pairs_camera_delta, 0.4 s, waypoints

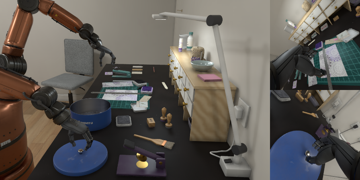R -202 202 822, -1 94 35, 100 4 -7, 38, tips 13 14 105, 18 64 105, 3 65 105, -10 65 102. L -162 -151 1290, 0 94 35, -91 14 -39, 59, tips 13 -4 105, 18 -75 106, 3 -75 105, -11 -75 103. Camera 1291, 1 -93 -35

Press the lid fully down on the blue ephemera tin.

R: position x=+0 y=+4 z=+1 grip=+1 thumb thumb_x=+0 thumb_y=+0 thumb_z=+0 index index_x=+0 index_y=+0 index_z=+0 middle middle_x=+0 middle_y=+0 middle_z=+0 ring ring_x=+0 ring_y=+0 ring_z=+0 | L: position x=+0 y=+1 z=+0 rotation rx=+0.1 ry=+0.0 rz=+0.0 grip=+1 thumb thumb_x=+0 thumb_y=+0 thumb_z=+0 index index_x=+0 index_y=+0 index_z=+0 middle middle_x=+0 middle_y=+0 middle_z=+0 ring ring_x=+0 ring_y=+0 ring_z=+0
